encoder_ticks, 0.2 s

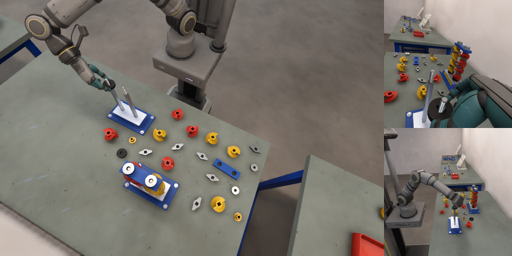R joints 21 33 -13 81 49 89 -80, 463 -89 986, -36 35 -87, 70 71 0, 24, tips 13 13 104, 12 62 105, 5 38 55. Torso joints 516. Base. Camera 707 327 1502, -41 -12 -90, -44 90 8
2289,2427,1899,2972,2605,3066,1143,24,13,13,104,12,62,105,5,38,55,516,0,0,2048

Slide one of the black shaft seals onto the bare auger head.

2277,2473,1885,3006,2624,3018,1084,9,13,20,103,13,56,104,5,38,55,515,0,0,2048
